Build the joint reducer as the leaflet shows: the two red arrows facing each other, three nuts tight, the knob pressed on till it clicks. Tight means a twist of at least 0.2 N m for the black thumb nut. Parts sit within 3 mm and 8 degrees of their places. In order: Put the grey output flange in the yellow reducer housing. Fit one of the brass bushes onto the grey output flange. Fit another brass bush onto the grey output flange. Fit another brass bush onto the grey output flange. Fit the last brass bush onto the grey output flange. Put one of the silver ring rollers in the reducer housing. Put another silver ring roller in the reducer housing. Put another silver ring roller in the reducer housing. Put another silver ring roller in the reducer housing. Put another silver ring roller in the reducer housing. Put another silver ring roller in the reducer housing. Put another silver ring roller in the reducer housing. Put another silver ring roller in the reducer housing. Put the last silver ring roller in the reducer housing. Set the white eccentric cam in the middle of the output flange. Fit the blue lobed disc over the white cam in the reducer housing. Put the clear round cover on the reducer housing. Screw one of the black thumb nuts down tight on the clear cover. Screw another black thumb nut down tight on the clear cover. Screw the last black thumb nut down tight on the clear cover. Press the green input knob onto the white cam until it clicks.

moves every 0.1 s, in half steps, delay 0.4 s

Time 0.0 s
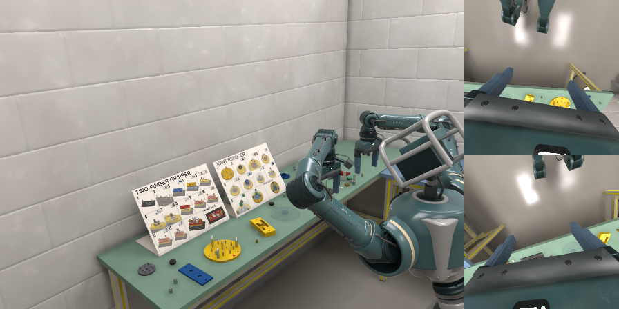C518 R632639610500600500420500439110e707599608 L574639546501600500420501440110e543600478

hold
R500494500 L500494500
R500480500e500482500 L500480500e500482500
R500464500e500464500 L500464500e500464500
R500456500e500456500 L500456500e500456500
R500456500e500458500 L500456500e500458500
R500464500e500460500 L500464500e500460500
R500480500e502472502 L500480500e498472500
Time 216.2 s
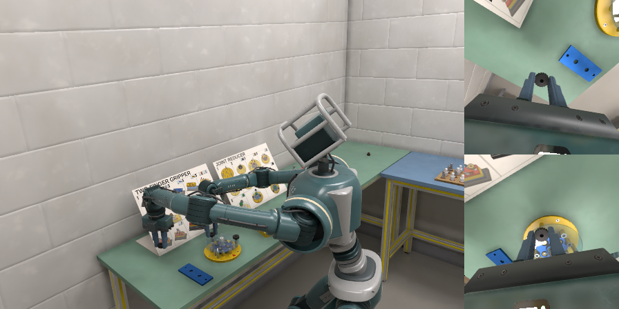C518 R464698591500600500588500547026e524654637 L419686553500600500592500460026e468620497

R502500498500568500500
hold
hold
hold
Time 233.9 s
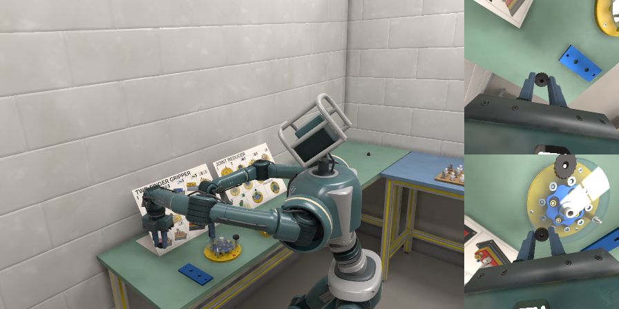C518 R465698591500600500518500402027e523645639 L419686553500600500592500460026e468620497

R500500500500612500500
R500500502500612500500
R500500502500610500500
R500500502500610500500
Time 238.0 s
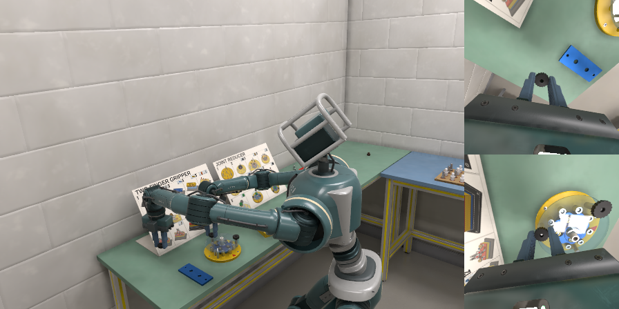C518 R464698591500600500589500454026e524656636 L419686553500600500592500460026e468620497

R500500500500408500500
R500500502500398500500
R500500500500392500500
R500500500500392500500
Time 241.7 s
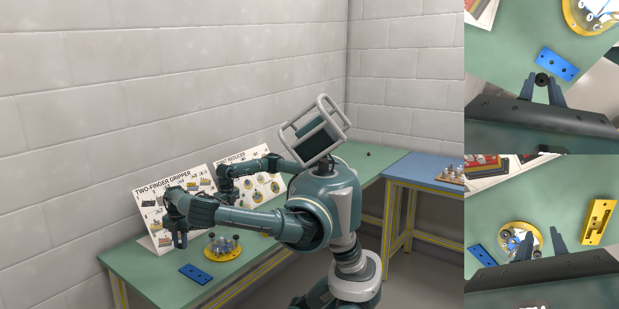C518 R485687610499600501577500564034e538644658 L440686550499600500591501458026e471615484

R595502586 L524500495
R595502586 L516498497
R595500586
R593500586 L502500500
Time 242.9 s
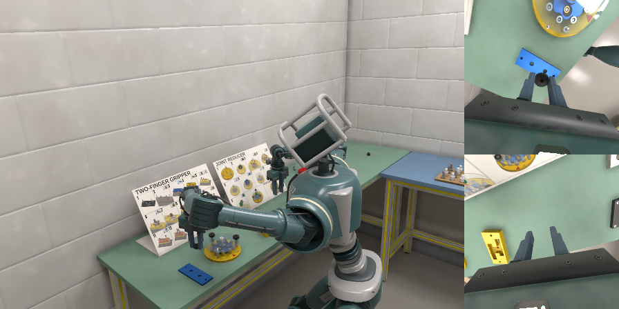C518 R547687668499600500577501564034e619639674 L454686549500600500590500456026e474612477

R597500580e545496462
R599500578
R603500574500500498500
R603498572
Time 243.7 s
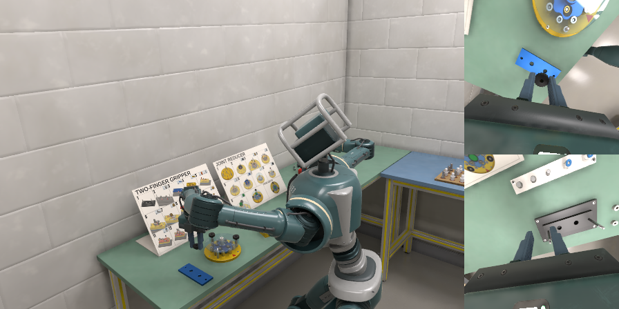C518 R590687705500600499577501564034e646632656 L454686548500600500590500456026e474612477

R609498564e490502510
R606498562e481506523
R596500556e473506529
R582500549e467508531
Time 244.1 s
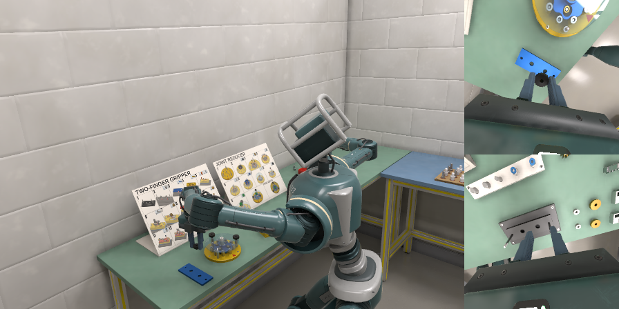C518 R614687720500600499577501564034e649632653 L454686548500600500590500456026e474612477

R559500536
R537500525
R517498513
hold
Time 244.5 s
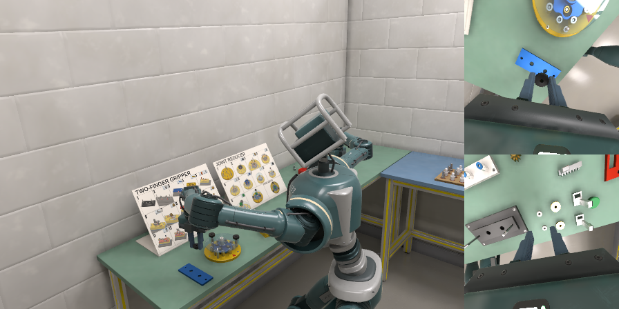C518 R637687733499600499577501564034e645633657 L454686549500600500590500456026e474612477

R498500502
hold
B500499500
B498495500
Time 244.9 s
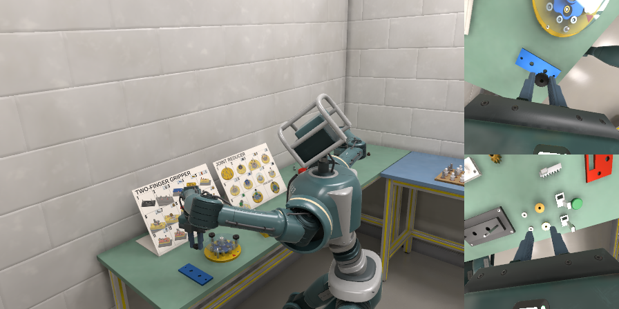C518 R644687737500600500577501564034e639634662 L454686549500600500590500456026e474612477

B496489500
B493481500
B491475500
B489471500
B489469500
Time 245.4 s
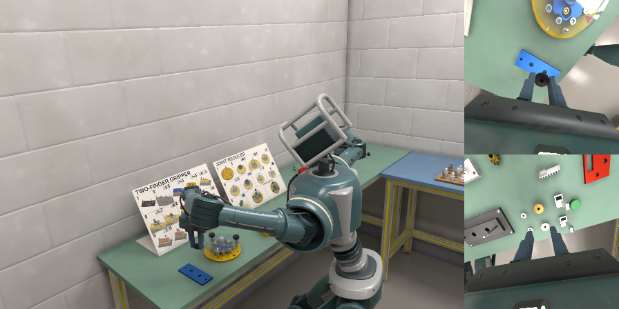C518 R645686739500600500577500564034e640634663 L455686549500600500590500456026e474612478

B489470501
B490474501
B492479500
R500498498 B495485499
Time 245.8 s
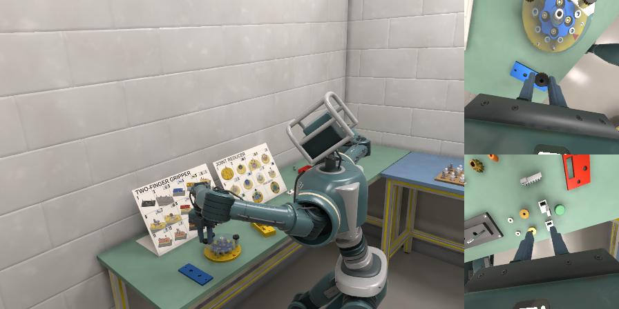C518 R654687747500600500577500564034e648634671 L464686558500600500590500456026e482612486

B498493500
hold
hold
hold
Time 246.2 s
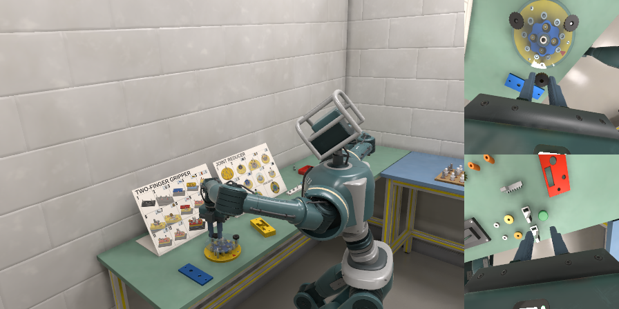C518 R662687756500600500577500564034e656634680 L472686566500600500590500456026e491612495

hold
hold
hold
L500524500
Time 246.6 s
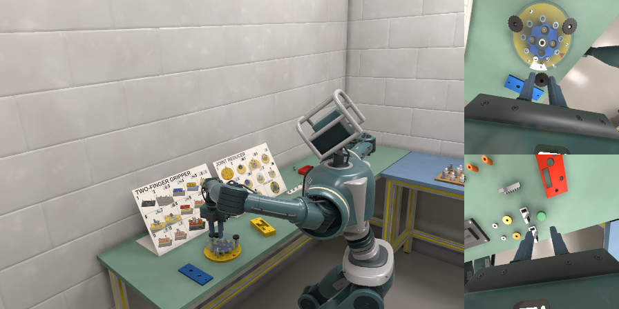C518 R662687756500600500577500564034e658634681 L472686567500600500590500456026e492612496

L500548500
L500552498
L500538498
L500520500
L500506500
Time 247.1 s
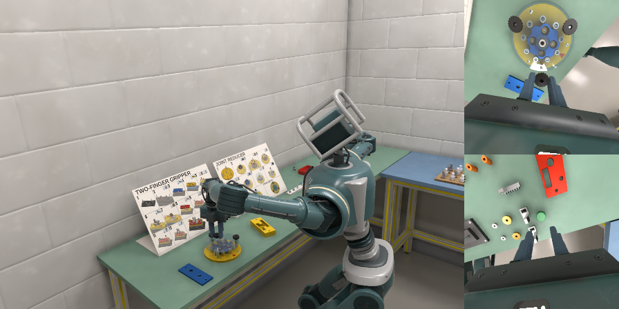C518 R662687756500600500577500564034e658634681 L472688567500600500590500456026e492613496

hold
hold
hold
hold
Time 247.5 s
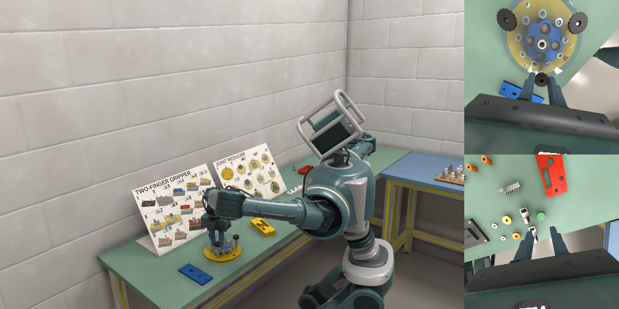C518 R662687756500600500577500564034e658634681 L472696567500600500590500456026e490617497

hold
R498526502500500500504 L498502500
R496552502 L498504500
R496568504 L498504500
R498574502 L498506500
R498566502 L500508500
R500578502 L502510504
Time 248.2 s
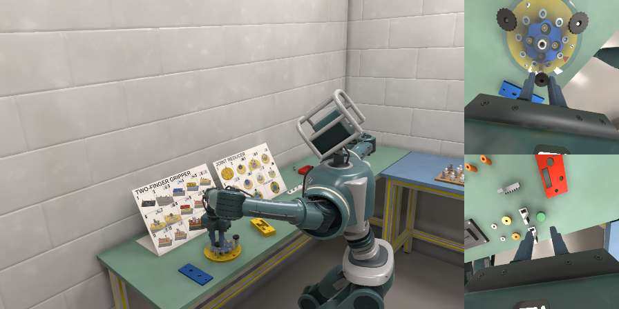C518 R662689756500600500577500564035e658635681 L472696567500600500590500456026e490617497

R502516510498500500500 L502498510
R502510506500500500500
R500510506500500496497
hold
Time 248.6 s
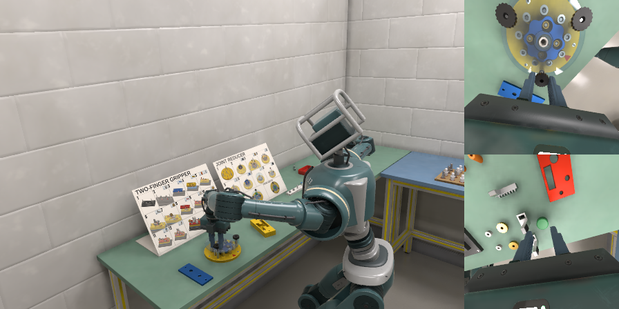C518 R661698757497600502577501563035e656637683 L472698566500600501590501456026e490617497

hold
R502508506504502496500
R502492508504508492500
R504478508503520486500
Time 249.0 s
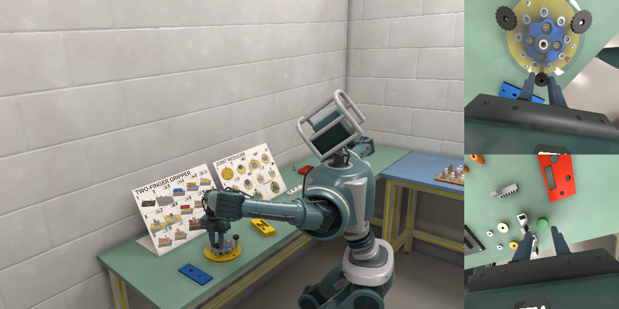C518 R661698757494600500577505563036e656638683 L472698567500600500590500456026e490618497

R502478502502542490500
R500486500502564496500
R500496502502582500500
R500500500504592502500
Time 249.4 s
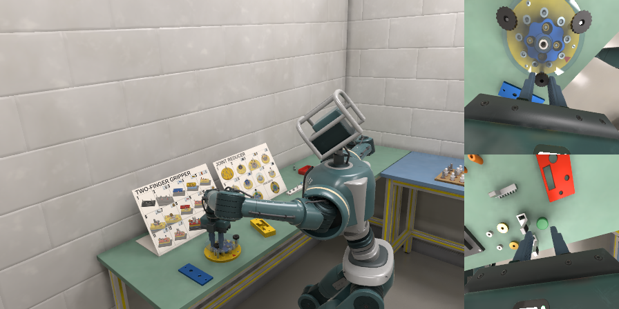C518 R661697757497600501579502562035e656637682 L472697567500600500590500456026e490618497

R500500500504596500500
R500500500502596500500e500506498
R498500502502586502500
R498500500502572502500
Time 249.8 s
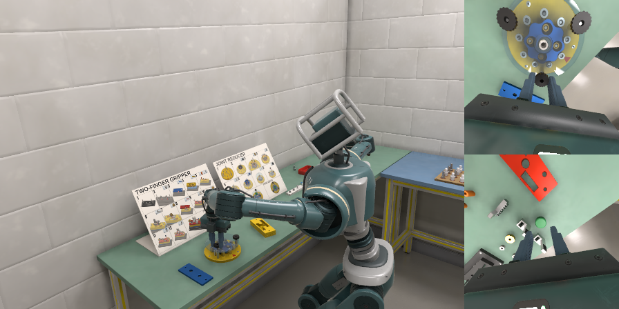C518 R662694758501600501598498520035e656635682 L472697567500600500590500456026e490618497

R498500500502552500500
R500500500502534500500
R500500500500518500500
hold
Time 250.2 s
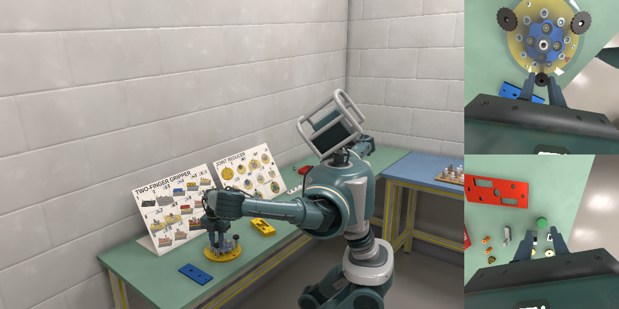C518 R661694758501600501588500452035e657635682 L472697567500600500590500456026e490617497

hold
hold
hold
hold
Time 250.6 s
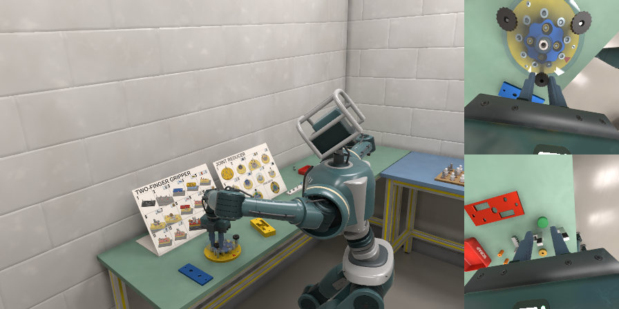C518 R661694758501600501570500429035e657635682 L472697567500600500590500456026e490617497

hold
R502520498498498502500
R502538496
R500548496498500502500 L502504500
R500550498 L502506498
R500544500 L500508498
R500536500 L500508500
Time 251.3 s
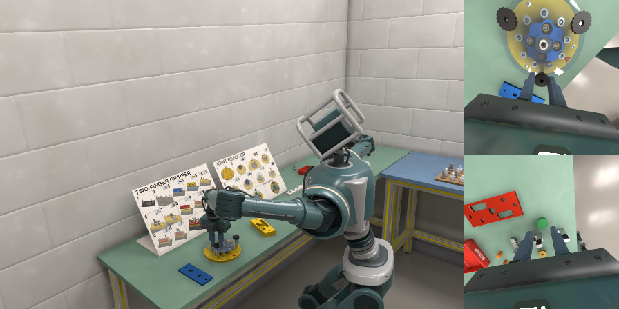C518 R661697758501600501571500429035e656635682 L472697567500600500590500456026e490617497

R500528500 L500512500
R500522500 L500508500
R500512500
L502504500
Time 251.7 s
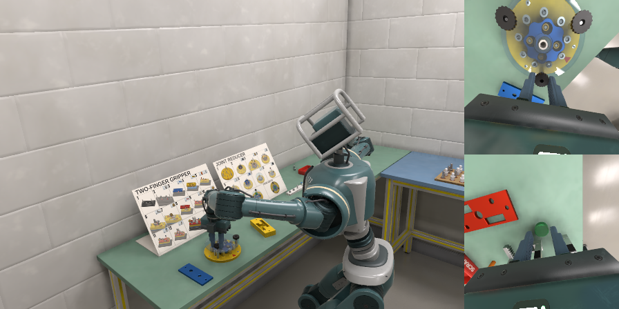C518 R661707757500600500570500429035e655638683 L472698567500600500590500456026e490618497

R500500500
hold
R500500500500500500484 L502504500500504500500
L502504500500520500500
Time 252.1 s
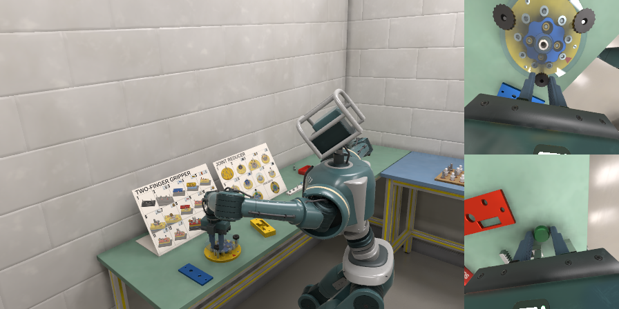C518 R661711757500600500570500429035e654639684 L472699567500600500590500456026e490618497

L502504500500540500500
L502504500500572500500
L502504500500602500500e498510498
L502504500500614500500
L502504500500614500500e498510498
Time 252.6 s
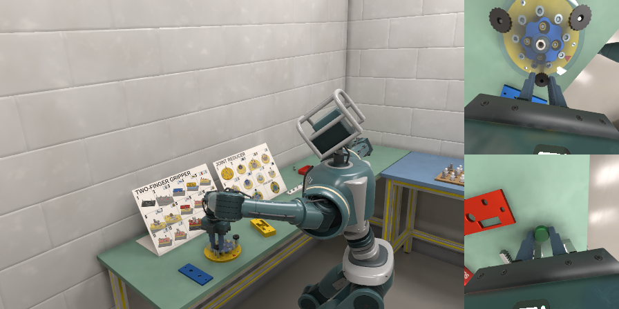C518 R661711757500600500571500429029e654639684 L472699567500600500585500447026e490619497

L502504500500614498500
L502504500498616500500
L502504500498616500500e498510500
L502504498498614500500
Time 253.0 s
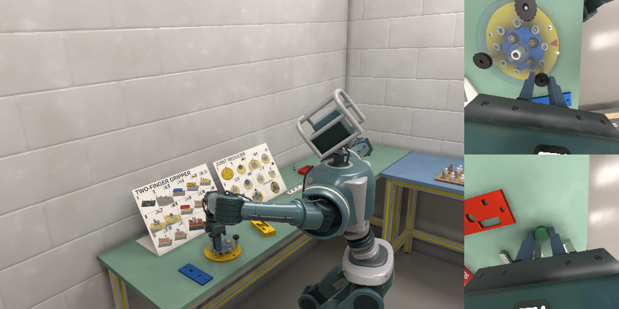C518 R661711757500600500570500429029e654639684 L472699567499600500526501403026e489621496

L502504498498614500500e500504498
L502504498498616500500
L500504498498616500500
L500502498498614500500e498506502
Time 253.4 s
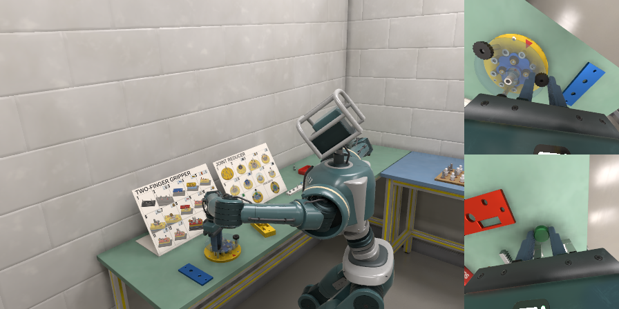C518 R661711757500600500571500429029e654639684 L472700567500600501443500418026e489623496

L500502498498614500500
L500502498498616502500
L500502498498616502500e500504498
L500502498498614500500
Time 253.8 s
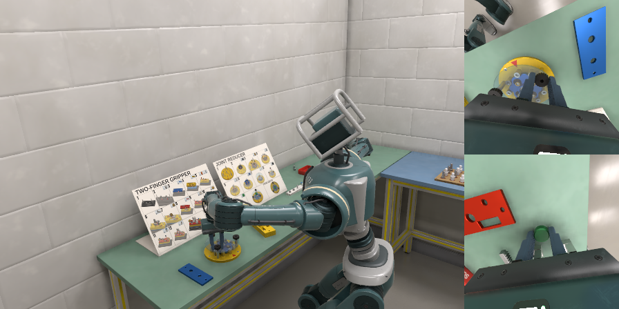C518 R661711757500600500570500429029e654639684 L472700567500600501400500491026e489625495

L500502498498614500500
L500502498500614500500e500504498
L500502498500612500500
L500502498498612502500
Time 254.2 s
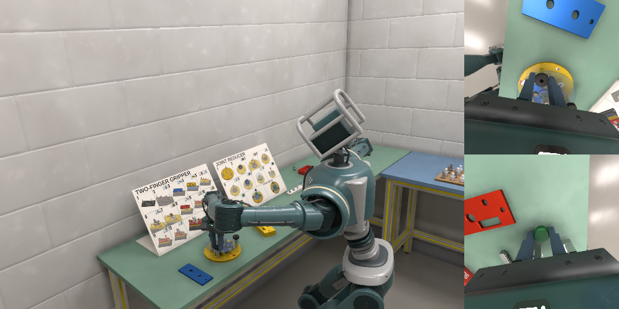C518 R661711757500600500570500429029e654639684 L472700567500600501430500571026e489626495

L498502498498614502500e500502498
L498502498498614500500
L500502498498614500500
L500502500498606500500e500502498
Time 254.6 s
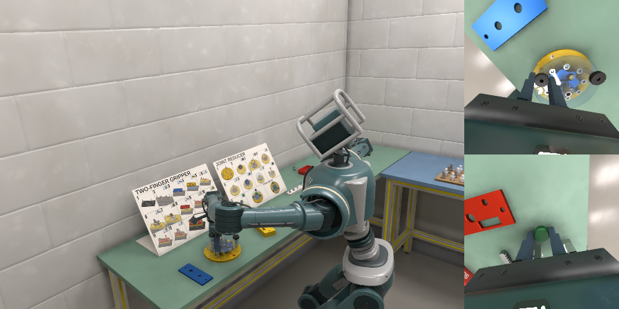C518 R661711757500600500571500429029e654639684 L472700567500600501509499600026e489627494

L500502500500564500500
L500502500500522502500
hold
hold
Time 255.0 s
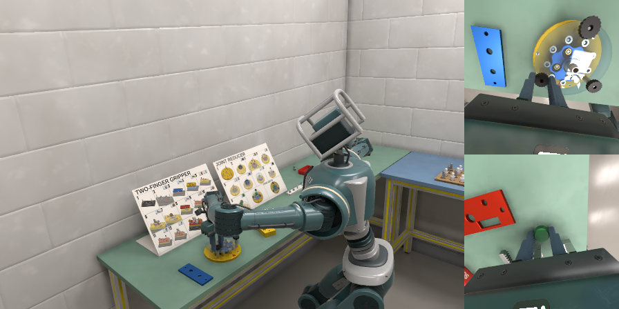C518 R661711757500600500570500429029e654639684 L472700567500600501582499557026e488629494

L500502500500490500510
L500502500500476500508
L498502500500448500500
L500500500500422500500e500494502
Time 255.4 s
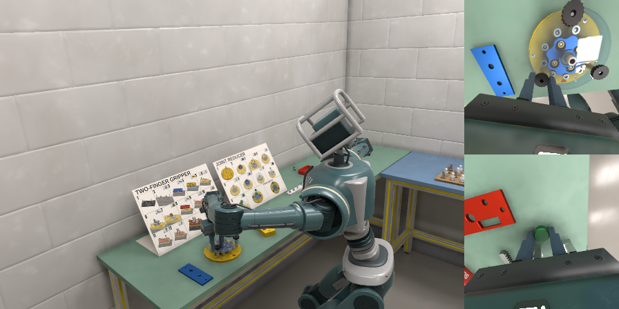C518 R661711757500600500570500429029e654639684 L472700567500600501591500541026e488629494

L500498500500404500500
L500498502500390502500
L500500500500384500500e500494504
L500500500502384500500
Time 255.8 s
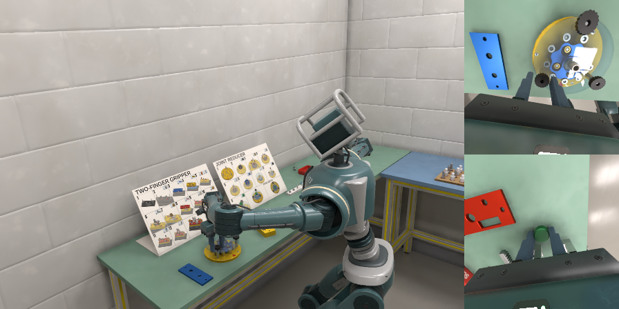C518 R661711757500600500571500429029e654639684 L472700567500600500576499565034e488629494

L500498500500384500500e502488500
L500500500500384500500
L500500500500384500500
L500500500500384500500e500494502
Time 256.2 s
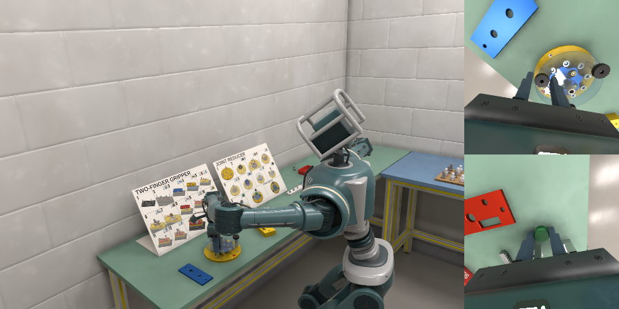C518 R661711757500600500571500429029e654639684 L472700567500600500502500600034e488628494

L500500500500384500500
L500500502502384500500e502490500
L500500500502384500500
L500498500500384500500
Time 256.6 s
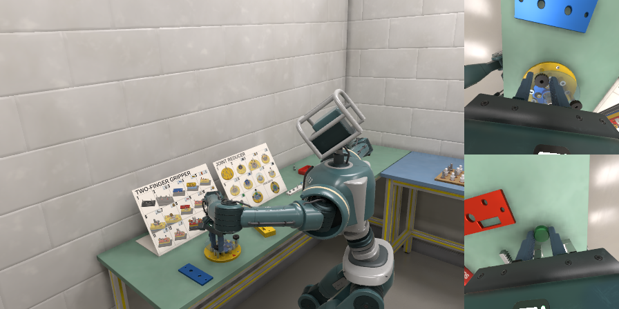C518 R661711757500600500570500429029e654639684 L472700567500600500424500565034e489627495

L500500500500384500500e500492504
L500500500500384500500
L500500500502384500500e502488502
L500500500502384500500
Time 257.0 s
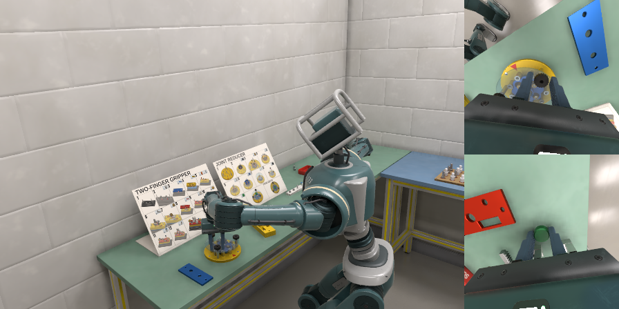C518 R661711757500600500571500429029e654639684 L472700567500600500402500481034e489625495

L502500500500384498500e502488502
L500500500500384498500
L500498500500384500500
L500500500500384500500e502488502
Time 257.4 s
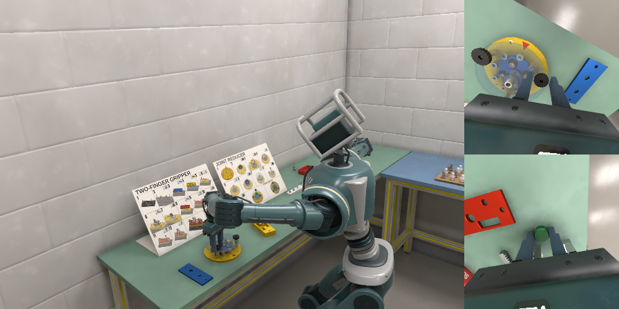C518 R661711757500600500570500429029e654639684 L472700567499600500453500412034e489623496

L500500500502384500500
L500500500500384500500e502488504
L500500500500384500500
L500498502500392500500e502486506
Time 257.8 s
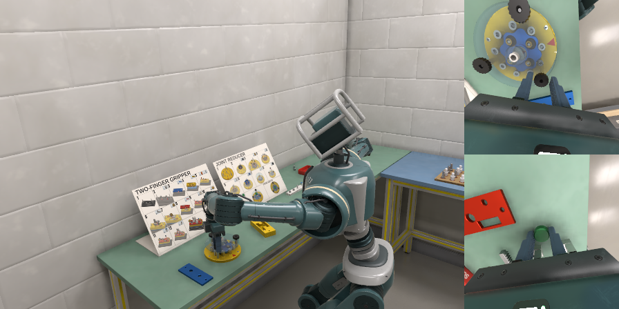C518 R661711757500600500570500429029e654639684 L472700567500600500539500408034e489621496

L500500500500432500500
L500500500
hold
L500500500500500500500
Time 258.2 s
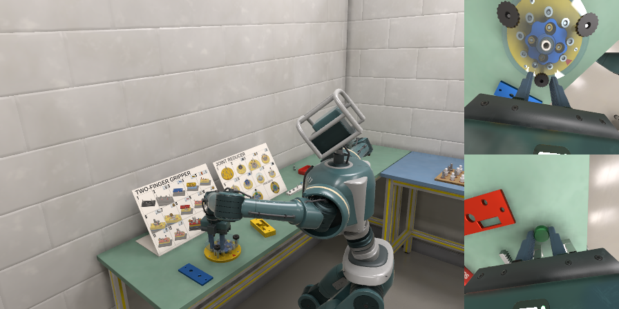C518 R661711757500600500570500429029e654639684 L472700567500600500596500472034e490619497

hold
L500500500500502500466
L500500500500510500500
L500500500500524500500
L502500500500550500500
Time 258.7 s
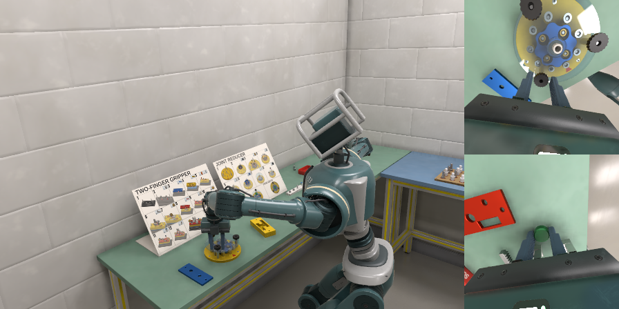C518 R661711757500600500570500429029e654639684 L472700567500600500600500492034e490617498

L500500500500576500500
L500500500500596500500e500506496
L500500500500610500500
L500500500500616500500
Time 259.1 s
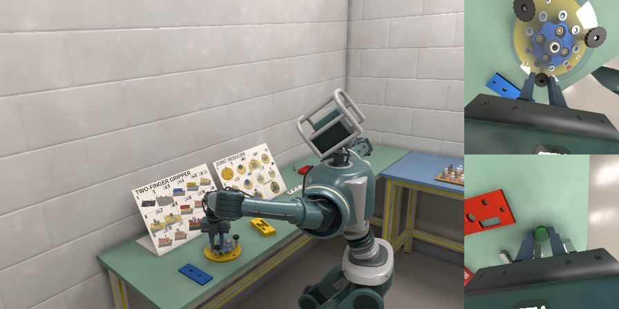C518 R661711757500600500570500429029e654639684 L472700567500600500597500477026e490618498

L500500500500616500500e498510498
L500500500500616500500
L500500500500616500500e500506494
L500500500500616500500
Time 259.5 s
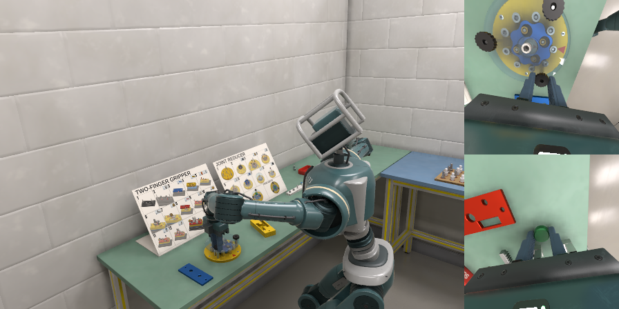C518 R661711757500600500571500429029e654639684 L472700567500600500555500416026e489620497

L500500500498616502500
L500500500500616502500e500506496
L500500498500616500500
L500500498498616500500
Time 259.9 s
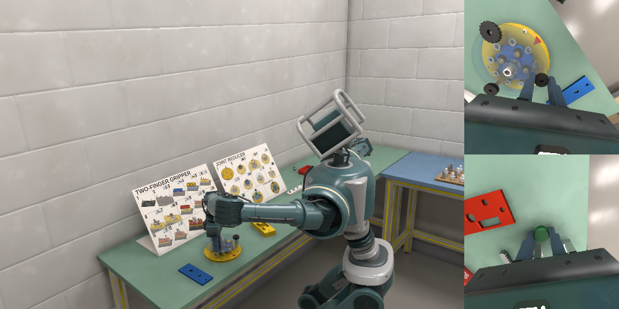C518 R661711757500600500570500429029e654639684 L472700567500600501469501405026e489622496

L500500500498616500500e500502498
L500500500498616500500
L500500498500616502500
L500500498500616502500e500504496
